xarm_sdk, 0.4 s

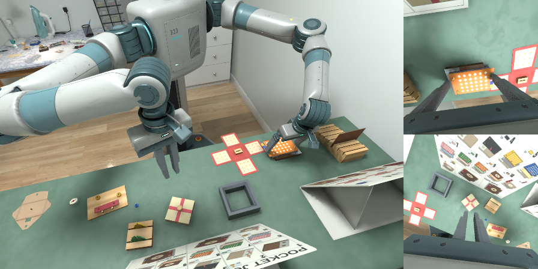R 513 -408 259, 1 -2 -100, -21 -98 2, 18. L 618 70 39, -26 15 -95, -50 -87 0, 128. Base. Camera 804 -549 707, -52 46 -72, 70 71 -4
right.set_servo_cartesian([513.0, -407.8, 259.0, 178.8, -0.6, -12.2])
right.set_gripper_position(121)
left.set_servo_cartesian([617.5, 69.9, 39.4, 179.9, 17.7, -30.0])
left.set_gripper_position(850)
base.move(0.0, 0.0, 0.0)

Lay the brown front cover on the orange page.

right.set_servo_cartesian([513.1, -407.9, 259.0, 178.8, -0.7, -12.2])
left.set_servo_cartesian([624.3, 80.4, 72.8, 180.0, 13.5, -30.0])
